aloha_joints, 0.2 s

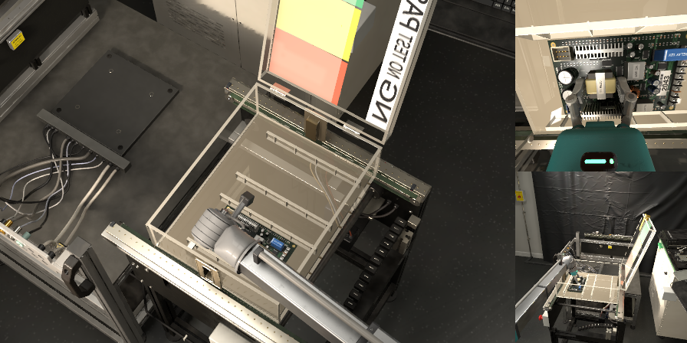R joints 5 243 264 -22 -88 -96, 1032 -169 831, 0 -38 -92, -100 -1 0, 44. Torso joints 511. Camera 519 395 2530, 29 -38 -88, -82 -56 -3
[0.096, 0.243, 0.264, -0.389, -1.531, -1.670, 0.62, 0.511]

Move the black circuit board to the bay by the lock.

[0.096, 0.243, 0.264, -0.389, -1.531, -1.670, 0.62, 0.524]
